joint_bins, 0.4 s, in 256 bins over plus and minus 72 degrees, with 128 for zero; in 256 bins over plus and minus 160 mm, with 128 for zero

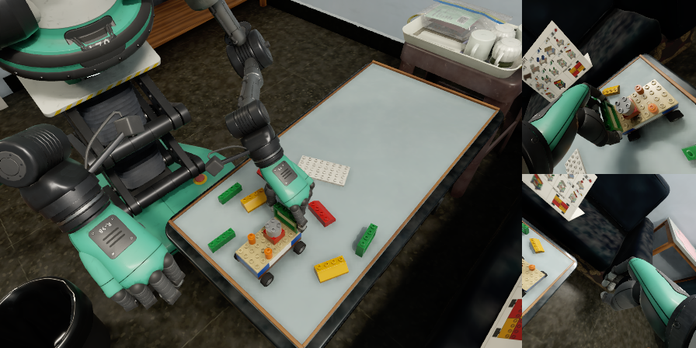R joints 74 52 -52 122 44 -81 48, 575 -143 261, 0 0 -100, 99 17 0, 9, tips 15 35 124, 23 59 126, 6 59 125, -10 40 66, -21 39 60. L joints 30 25 -33 116 0 -79 44, 533 121 91, -1 0 -100, -100 -7 1, 39, tips 15 -9 124, 15 -82 125, 6 -45 63, -10 -42 56, -22 -42 51. Torso joints 58. Camera 837 -145 699, -54 38 -76, 65 76 -8

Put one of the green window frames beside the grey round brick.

128 128 128 128 128 128 128 24 128 128 128 128 128 128 128 128 128 128 128 128 128 128 128 127 128 128 129 128 128 128 64 128 128 128 128 128 128 128 128 128 128 128 128 128 128 128 128
